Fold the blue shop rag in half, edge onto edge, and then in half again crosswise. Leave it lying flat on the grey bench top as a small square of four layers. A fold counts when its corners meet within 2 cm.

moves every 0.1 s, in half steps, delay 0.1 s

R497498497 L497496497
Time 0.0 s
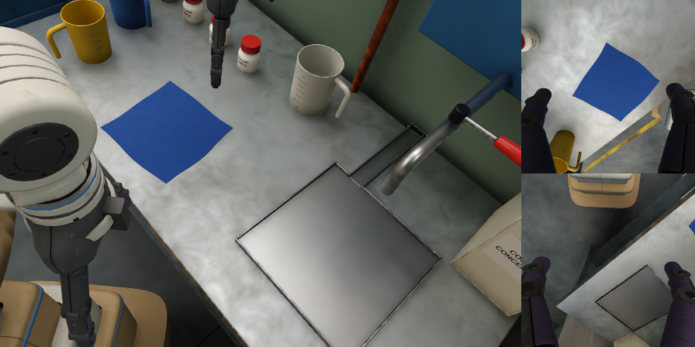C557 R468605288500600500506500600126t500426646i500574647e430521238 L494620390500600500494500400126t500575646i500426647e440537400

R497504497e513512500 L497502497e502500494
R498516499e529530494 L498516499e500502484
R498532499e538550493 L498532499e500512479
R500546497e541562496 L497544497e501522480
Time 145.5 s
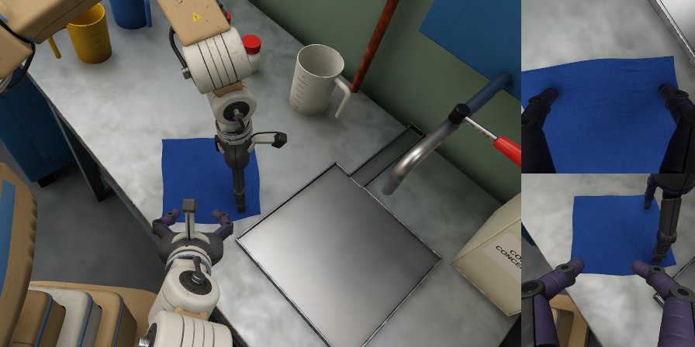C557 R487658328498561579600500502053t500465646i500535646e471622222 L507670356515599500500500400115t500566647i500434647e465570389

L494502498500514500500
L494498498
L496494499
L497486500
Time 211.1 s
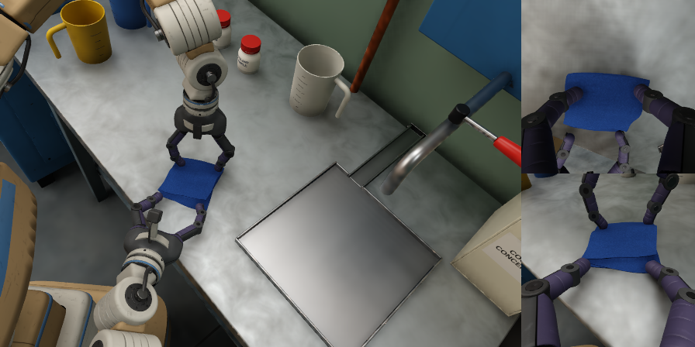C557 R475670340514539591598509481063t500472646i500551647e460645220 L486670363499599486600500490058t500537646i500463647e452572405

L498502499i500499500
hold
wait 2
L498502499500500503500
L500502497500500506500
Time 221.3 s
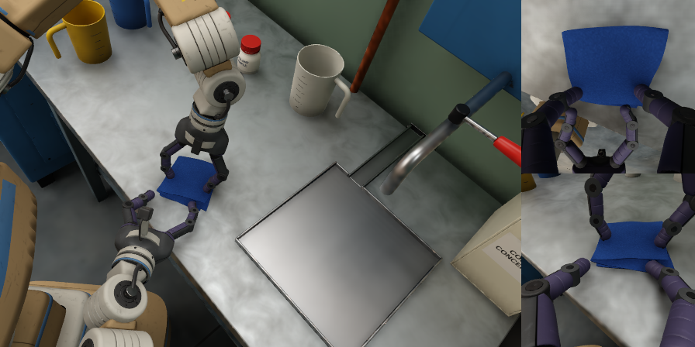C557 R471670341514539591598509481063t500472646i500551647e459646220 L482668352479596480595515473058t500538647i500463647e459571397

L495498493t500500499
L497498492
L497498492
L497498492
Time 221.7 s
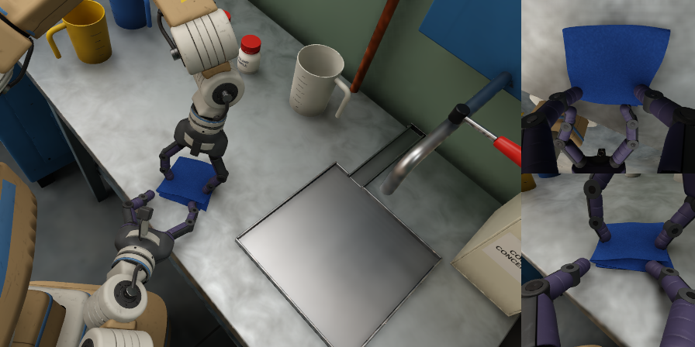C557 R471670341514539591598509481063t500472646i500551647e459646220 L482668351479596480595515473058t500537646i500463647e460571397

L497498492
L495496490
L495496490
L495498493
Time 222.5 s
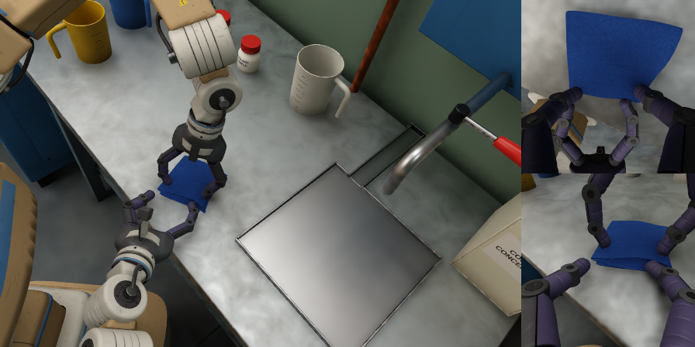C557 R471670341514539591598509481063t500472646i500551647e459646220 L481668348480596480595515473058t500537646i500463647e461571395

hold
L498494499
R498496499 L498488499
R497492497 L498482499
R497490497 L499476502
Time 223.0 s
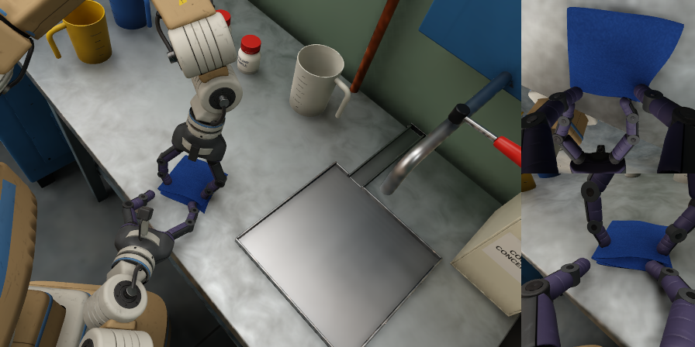C557 R471670341514539591598509481063t500472646i500551647e459646220 L481667348479596480595515473058t500538646i500463647e460570396

R498486496 L501470508
R498482493 L504466517
R496478483 L505466525
R494476471 L508470528
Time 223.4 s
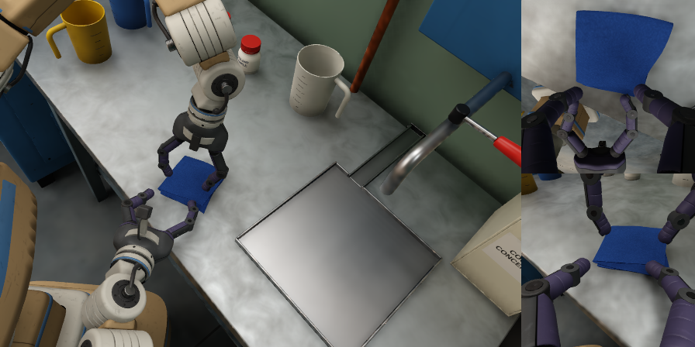C557 R471668340514539591598509481063t500472646i500551647e460645220 L482662351480596480595515473058t500538646i500463647e457568397

R489478461 L509476523
R487480460 L504482517
R491486474 L501490508
hold
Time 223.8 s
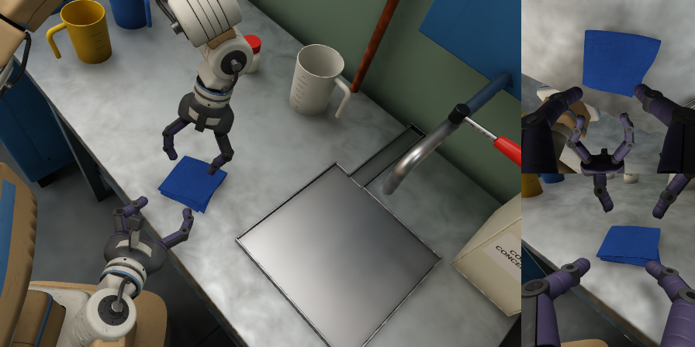C557 R469663333514539591598509481063t500472646i500551647e460645213 L484657356479596480595515473058t500538646i500463647e454565398

R498498499
hold
R497496497t500482500i500495500 L498494499t500506500i500494500
R497484492t500475500i500502500 L497482500t500516500i500484500
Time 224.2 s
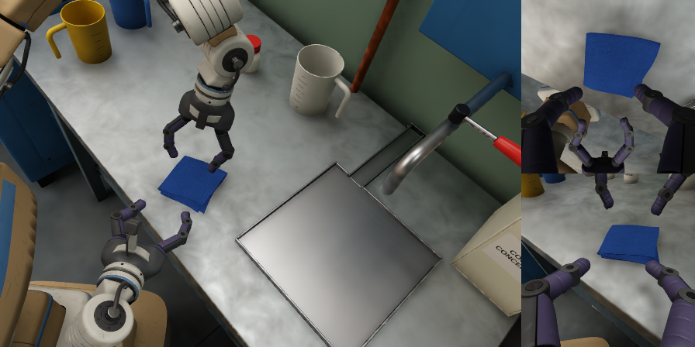C557 R469663332514539591598509481063t500472646i500551647e460645212 L484657357479596480595515473058t500538646i500463647e454565398

R498472487e514480493 L499468502
R496460483 L500454503
R494450479e512480492 L503442505
R494444476e508484494 L503434505
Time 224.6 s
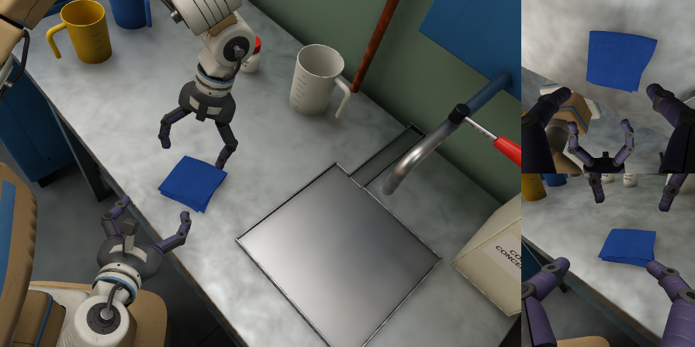C557 R469658330514539591598509481088t500447646i500552647e463641210 L484651357480596480595515473088t500553647i500448647e452562398

R496444478e510484498 L500436506
R496450483e498504511 L500446506
R496462489e483528525 L500460503
R498480493e484524518 L500478500
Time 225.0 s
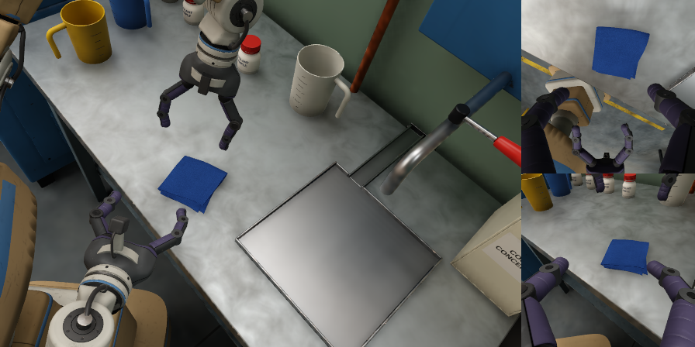C557 R468646325514539591598509481089t500447646i500553647e464640210 L485638359480596480595515473090t500553646i500447647e448556395

Re493508508
L497498497
hold
hold
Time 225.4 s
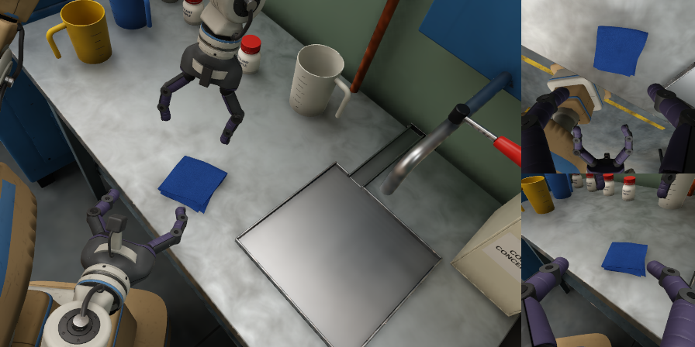C557 R468644325514539591598509481089t500447646i500553647e461643212 L485635359479596480595515473090t500553646i500447647e447555394

hold
hold
hold
hold
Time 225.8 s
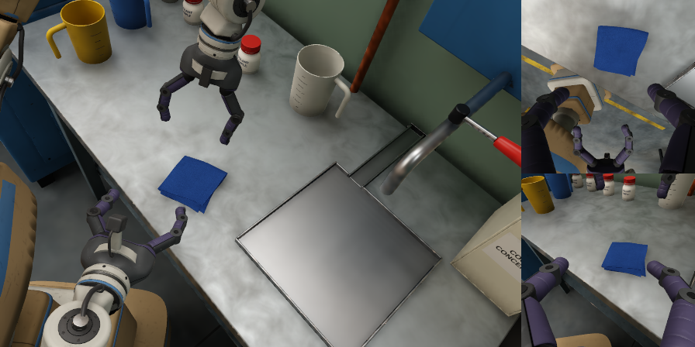C557 R468644325514539591598509481089t500447646i500553647e461643212 L485635359479596480595515473090t500553646i500447647e447555394

hold
hold
hold
hold
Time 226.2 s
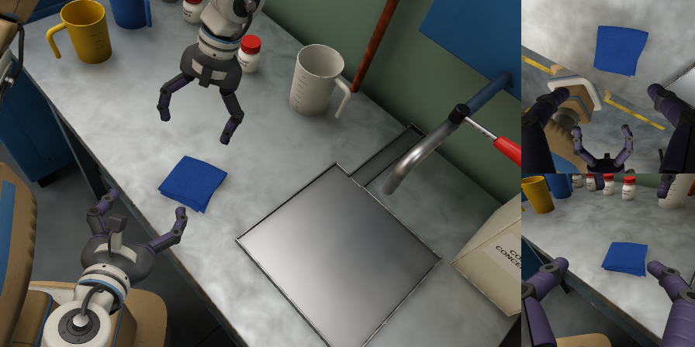C557 R468644325514539591598509481089t500447646i500553647e461643212 L485635359479596480595515473090t500553646i500447647e447555394

done
